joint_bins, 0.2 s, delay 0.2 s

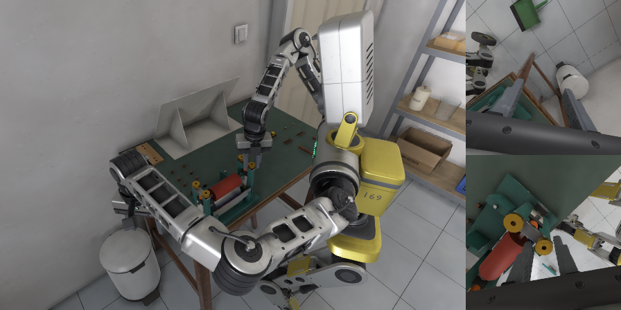R joints 141 7 -117 112 136 -61 144, 303 14 182, 0 0 -100, -90 -44 0, 31. L joints 118 57 -105 80 -77 100 -56, 480 372 220, 1 0 -100, 98 20 1, 60. Torso joints 338. Base. Camera 158 684 805, 23 -72 -65, -95 -32 2

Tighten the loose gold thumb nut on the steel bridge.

109 134 145 128 111 112 54 73 128 128 128 128 128 128 128 140 128 128 128 128
